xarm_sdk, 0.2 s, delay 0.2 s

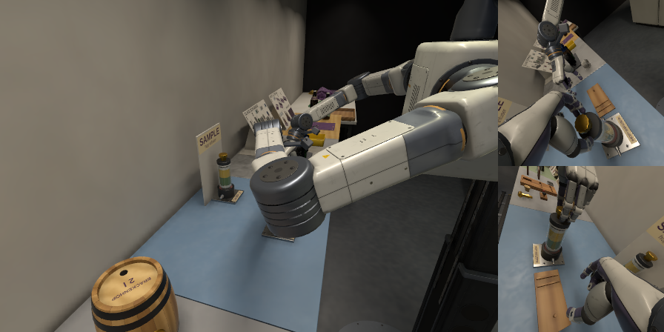R 470 -203 133, -13 12 -98, 64 77 1, 41, tips 15 8 125, 15 85 126, 6 43 74, -10 40 66, -21 39 60. L 457 -14 202, 1 1 -100, -6 100 1, 46, tips 15 -16 124, 24 -77 126, 7 -77 125, -10 -40 66, -21 -39 59. Base. Camera 283 722 608, 32 -85 -42, -94 -34 -4
right.set_servo_cartesian([470.0, -203.4, 133.3, 179.6, -10.2, 140.1])
right.set_gripper_position(361)
right.move_thumb(15.4, 8.4, 124.6)
right.move_index(14.8, 85.1, 125.5)
right.move_middle(6.5, 43.4, 74.2)
right.move_ring(-10.0, 40.2, 65.8)
right.move_little(-21.2, 39.2, 59.6)
left.set_servo_cartesian([456.7, -14.3, 201.9, 179.7, 0.3, -176.3])
left.set_gripper_position(411)
left.move_thumb(15.4, -16.0, 124.1)
left.move_index(24.0, -77.5, 125.5)
left.move_middle(6.7, -77.5, 125.1)
left.move_ring(-9.8, -40.1, 66.0)
left.move_little(-21.4, -39.4, 59.2)
base.move(0.0, 0.0, 0.0)

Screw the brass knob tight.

right.set_servo_cartesian([469.9, -203.6, 133.3, 179.7, -10.2, 140.2])
right.set_gripper_position(360)
right.move_thumb(15.4, 8.2, 124.6)
right.move_index(14.8, 85.8, 125.5)
right.move_middle(6.5, 43.4, 74.3)
right.move_ring(-9.9, 40.3, 65.6)
right.move_little(-21.0, 39.2, 59.7)
left.set_servo_cartesian([454.2, -15.9, 201.7, 180.1, 0.3, -132.5])
left.set_gripper_position(412)
left.move_thumb(15.4, -15.6, 124.1)
left.move_index(24.0, -77.9, 124.8)
left.move_middle(5.9, -78.1, 125.1)
left.move_ring(-9.8, -40.0, 66.1)
left.move_little(-21.0, -39.5, 59.3)
base.move(0.0, 0.2, 0.0)
